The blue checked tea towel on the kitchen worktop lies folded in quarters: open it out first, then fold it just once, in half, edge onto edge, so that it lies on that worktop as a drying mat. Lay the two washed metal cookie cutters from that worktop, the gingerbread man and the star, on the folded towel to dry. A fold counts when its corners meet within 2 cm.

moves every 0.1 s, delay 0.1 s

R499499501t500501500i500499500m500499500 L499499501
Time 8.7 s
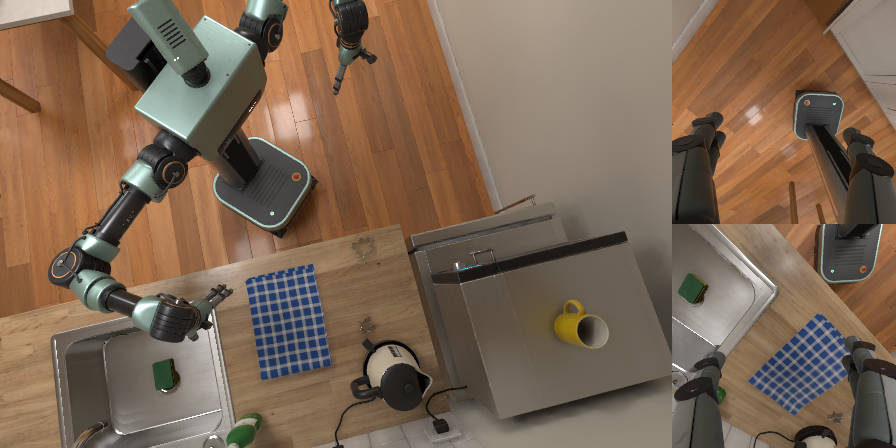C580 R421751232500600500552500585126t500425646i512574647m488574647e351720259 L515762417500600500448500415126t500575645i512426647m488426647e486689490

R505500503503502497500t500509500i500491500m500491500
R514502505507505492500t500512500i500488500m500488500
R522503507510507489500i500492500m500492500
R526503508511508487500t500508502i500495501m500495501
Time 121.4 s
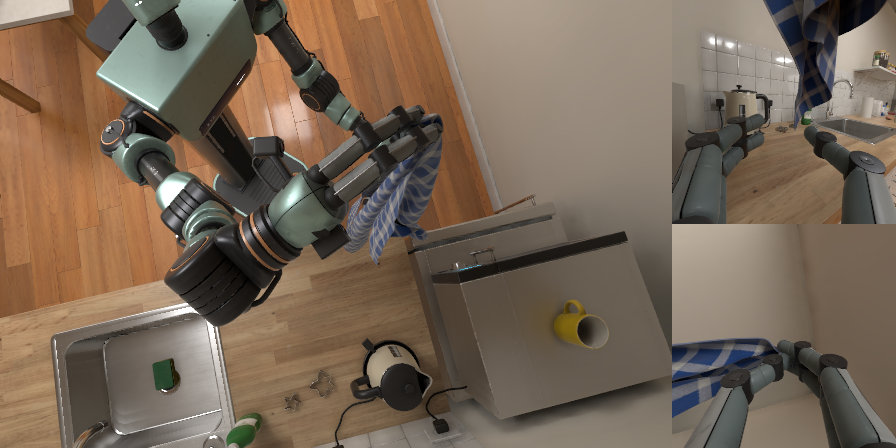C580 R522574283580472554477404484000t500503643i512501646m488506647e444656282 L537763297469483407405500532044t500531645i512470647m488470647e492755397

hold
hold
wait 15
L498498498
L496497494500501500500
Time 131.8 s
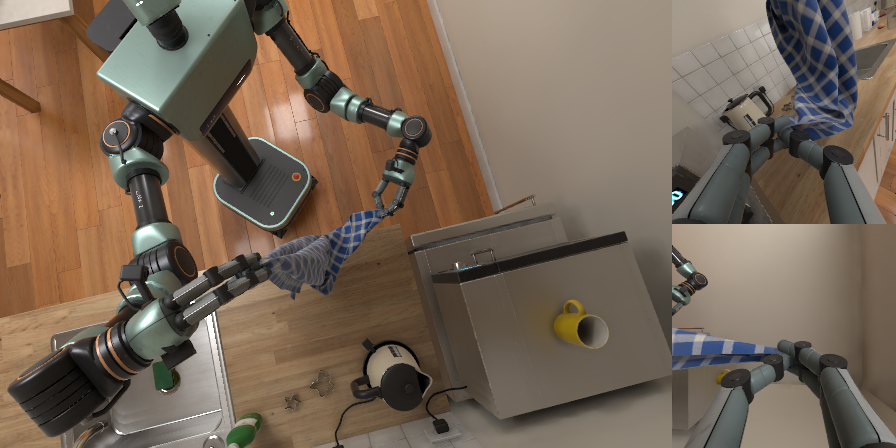C580 R478611253583510554508401507000t500503643i512501646m488506647e420676256 L537740301462523410426551544000t500502643i512499647m488500646e496751395

R470539481498499502500 L510470525503497484500
R472541480498498502500 L511469525503497484500
R473542481 L509470524503497485500
R473544481499498502500 L509470524503497484500t500475482m500528483
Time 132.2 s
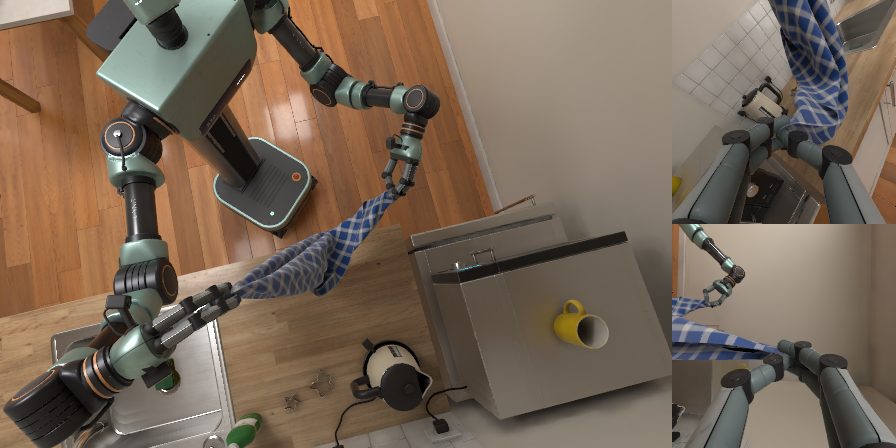C580 R466628245582514555510401509000t500503643i512501646m488506647e406689250 L543727311473535410439566544000t500500642i512498647m488497647e501749399

R474543483499498502500 L509469524503497484500
R477543485499497502500 L511470525503496484500
R480545486499497502500 L511470525503496484500
R482546487499497503500 L511471524504496484500
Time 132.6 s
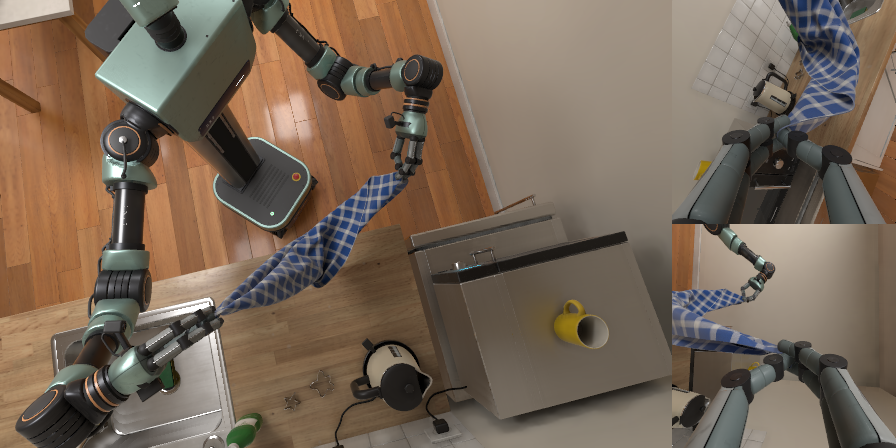C580 R455647236580516557512401510000t500503643i512501646m488506647e388700248 L547715320487544411453576545000t500500642i512499647m488498646e507745403

R482547487499497503500 L510473523504496484500
R483548487 L509474521503496484500
R484549487500498502500 L508476520503496485500
R485550489500498503500 L507477519504496485500
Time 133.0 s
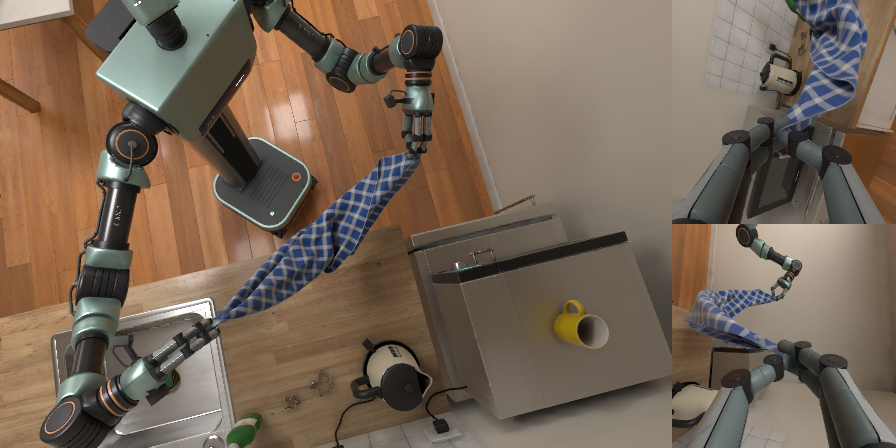C580 R448667229578518560514402511000t500503643i512501646m488506647e373705251 L552704330503550414469583547000t500499642i512499647m488498646e512740405

R486550490500498503500 L507479518504496485500
R487549490 L506482516504497486500
R487549490 L505484514505497487500
R488548491 L504485512505497487500
